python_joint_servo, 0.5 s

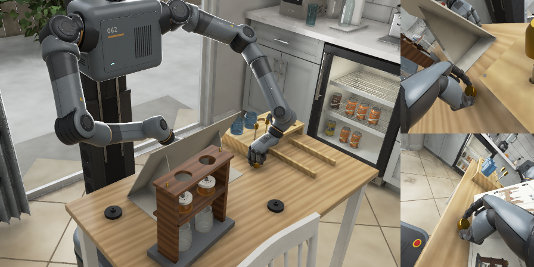R joints 42 24 -110 103 1 -37 49, 220 133 23, 0 0 -100, 14 99 0, 14, tips 17 25 123, 25 66 125, 6 45 64, -13 42 57. L joints 35 66 -69 74 124 -59 -111, 431 369 24, 0 0 -100, 19 98 0, 13, tips 15 -25 123, 25 -64 125, 6 -45 64, -14 -42 57. Torso joints 734. Base. Camera 1259 -703 937, -64 58 -51, 66 75 3
right.servo_j([0.727, 0.411, -1.917, 1.796, 0.022, -0.643, 0.847])
right.gripper.move(0.014)
right.move_thumb(0.017, 0.025, 0.123)
right.move_index(0.025, 0.066, 0.125)
right.move_middle(0.006, 0.045, 0.064)
right.move_ring(-0.013, 0.042, 0.057)
left.servo_j([0.608, 1.153, -1.199, 1.291, 2.171, -1.034, -1.936])
left.gripper.move(0.013)
left.move_thumb(0.015, -0.025, 0.123)
left.move_index(0.025, -0.064, 0.125)
left.move_middle(0.006, -0.045, 0.064)
left.move_ring(-0.014, -0.042, 0.057)
torso.move(0.734)
base.move(0.000, 0.000, 0.000)

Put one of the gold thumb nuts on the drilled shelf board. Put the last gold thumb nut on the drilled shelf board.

right.servo_j([0.747, 0.421, -1.913, 1.845, 0.040, -0.675, 0.844])
right.gripper.move(0.000)
right.move_thumb(0.019, 0.031, 0.122)
right.move_index(0.024, 0.060, 0.124)
right.move_ring(-0.013, 0.041, 0.058)
left.servo_j([0.632, 1.193, -1.221, 1.336, 2.192, -1.031, -1.921])
left.gripper.move(0.000)
left.move_thumb(0.020, -0.041, 0.119)
left.move_index(0.024, -0.049, 0.120)
left.move_ring(-0.014, -0.043, 0.057)
